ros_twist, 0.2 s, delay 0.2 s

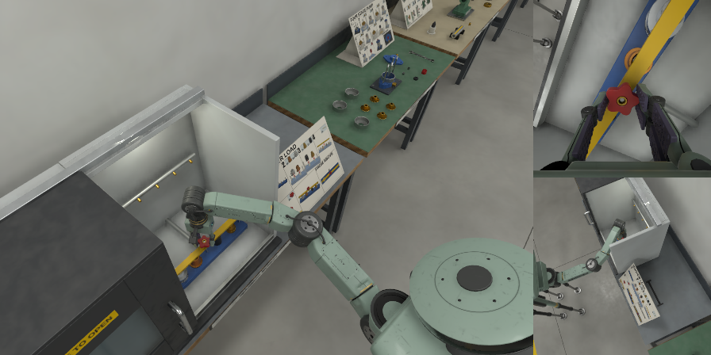R 845 210 130, 0 0 -100, 78 62 0, 43. Base. Camera 193 490 1283, 48 -43 -76, -67 -74 0

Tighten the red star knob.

twist: {linear: {x: 0.000, y: 0.000, z: 0.000}, angular: {x: 0.00, y: 0.00, z: -2.17}}
gripper: {position: 0.034}
cmd_vel: {linear: {x: 0.000, y: 0.000}, angular: {z: 0.00}}
